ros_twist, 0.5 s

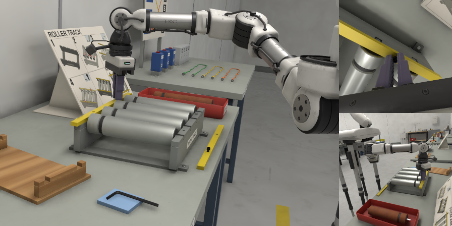R 791 -187 100, 1 -1 -100, 71 -71 1, 8. Base. Camera 353 880 377, 24 -93 -27, -96 -27 9

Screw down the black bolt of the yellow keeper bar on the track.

twist: {linear: {x: 0.000, y: 0.000, z: 0.000}, angular: {x: 0.00, y: 0.00, z: 0.02}}
gripper: {position: 0.023}
cmd_vel: {linear: {x: 0.000, y: 0.000}, angular: {z: 0.000}}
